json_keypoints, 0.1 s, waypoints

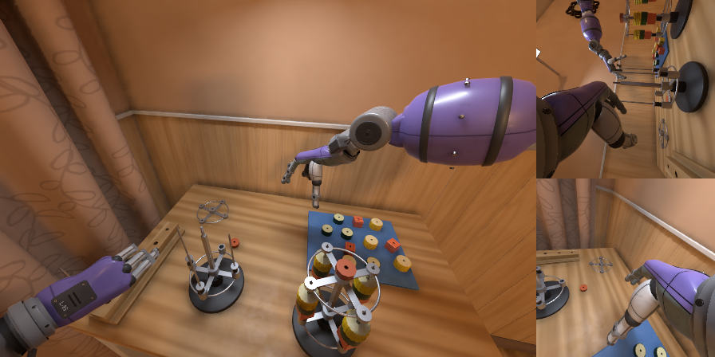R 510 -81 223, -14 22 -97, 85 53 0, 96, tips 15 -12 123, 24 104 125, 6 106 125, -10 40 66. L 350 262 167, 87 3 -49, -25 89 -39, 29, tips 15 -17 124, 15 -77 125, 6 -44 74, -10 -40 66. Base. Camera 115 0 534, 82 0 -57, 0 -100 0
{"right": {"points": [526.2, -107.5, 339.0, 460.2, -111.6, 223.3, 558.9, -50.7, 222.9], "thumb": [14.6, -12.4, 122.9], "index": [23.6, 104.2, 124.8], "middle": [6.3, 106.5, 125.3], "ring": [-9.9, 40.4, 65.9]}, "left": {"points": [245.0, 259.3, 226.1, 343.6, 284.1, 157.9, 355.6, 240.8, 176.9], "thumb": [14.9, -16.7, 124.2], "index": [14.9, -77.3, 125.2], "middle": [6.4, -43.8, 74.0], "ring": [-9.7, -40.4, 65.7]}, "base": [0.0, 0.0, 0.000]}

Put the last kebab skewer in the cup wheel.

{"right": {"points": [526.3, -107.6, 339.0, 460.2, -111.7, 223.3, 558.9, -50.8, 222.9], "thumb": [14.7, -12.5, 123.1], "index": [22.9, 106.0, 124.3], "middle": [6.3, 106.6, 125.3], "ring": [-9.9, 40.5, 64.7]}, "left": {"points": [306.2, 293.3, 259.2, 378.7, 321.7, 164.6, 409.1, 295.1, 192.8], "thumb": [15.6, -15.9, 124.1], "index": [15.1, -77.4, 125.0], "middle": [6.4, -43.8, 73.8], "ring": [-9.7, -40.5, 64.9]}, "base": [-0.1, 0.4, 0.001]}
